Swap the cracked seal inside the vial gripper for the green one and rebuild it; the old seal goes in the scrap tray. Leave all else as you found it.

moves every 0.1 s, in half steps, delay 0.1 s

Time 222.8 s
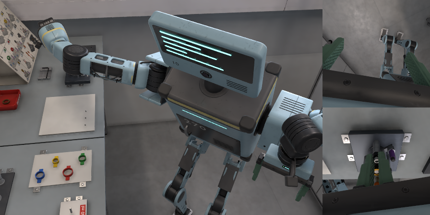C541 R391716576521598503474502597009e422664509 L586676372500600499416500554110e661622391

R501500506522606505500
R502500504520590504505
R502500501504514501500
R501502498487430497500
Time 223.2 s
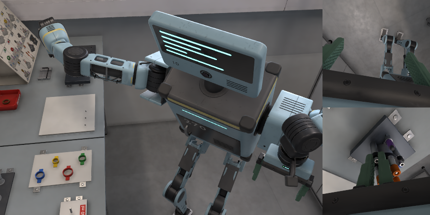C541 R391716577520598503540489591014e422667510 L586676372500600499416500554110e660622391

R499502494478390495500
R499500494475384495500e503480497
R501498496475384495500
R503498497480400496486
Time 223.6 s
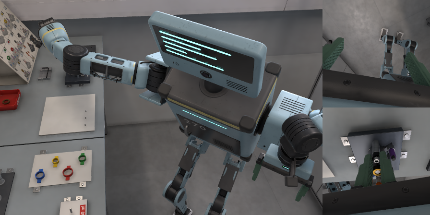C541 R391717576520598503463505593014e422664509 L586676372500600499416500554110e660622391

R500500500497480497500
R499502502514568501500
R497502503523608503500
R499502504525616505500
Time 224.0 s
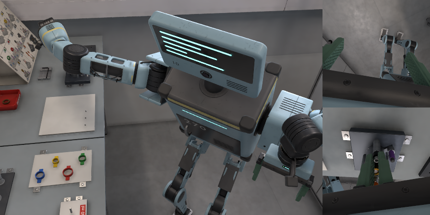C541 R391717576521598503467504594009e422664509 L586676372500600499416500554110e660622391

R499500504525616505500
R501500506522600505514
R500500503504518501505
R500500497487434497500
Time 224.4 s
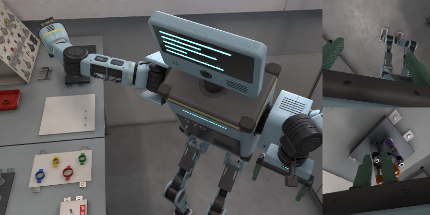C541 R391717577521598503537490592017e422667510 L586676372500600499416500554110e660622391

R501500498478392495500
R501500496475384495500
R501500496475384495500e504480493
R501500496480400496486
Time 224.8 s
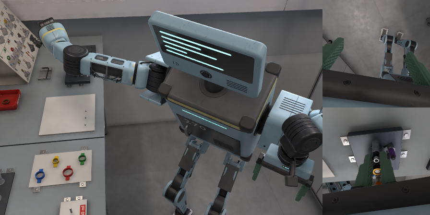C541 R391717576521598503463505593014e422665509 L586676372500600499416500554110e660622391

R498500499497480500500
R499500502513566503500
R497500503522608505500
R499500504525616505500
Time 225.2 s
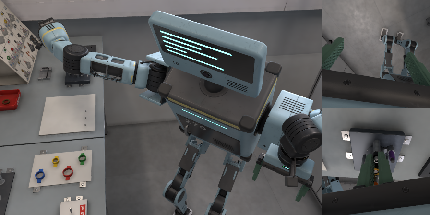C541 R391717576520598503467504594009e422664509 L586676372500600499416500554110e660621391

R499500504525616505500
R501500506520600504514
R500500503504520501505
R498502499487434497500
